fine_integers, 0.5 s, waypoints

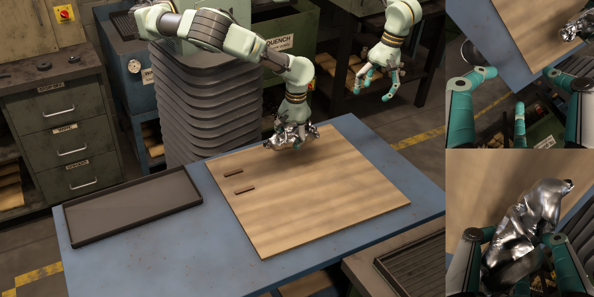R 480 18 70, 0 0 -100, -98 19 0, 21, tips 0 -28 148, 6 13 141, -5 13 141. L 537 269 181, -5 -25 -97, -18 -95 26, 84, tips 0 50 147, 43 -25 147, -43 -25 147. Camera 1253 -711 921, -65 40 -64, 55 83 -4
48003,1789,7001,20015,-24182,0,2141,0,-2753,14774,565,1314,14113,-497,1338,14092,53673,26908,18146,28679,-2774,-398,8362,0,5000,14657,4297,-2476,14668,-4327,-2473,14705

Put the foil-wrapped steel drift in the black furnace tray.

43950,-18506,7993,20124,-24091,-1,684,0,584,13102,-932,-491,12788,976,-563,12766,53646,26858,18165,28680,-2773,-395,8378,0,5031,14657,4290,-2532,14670,-4366,-2482,14707
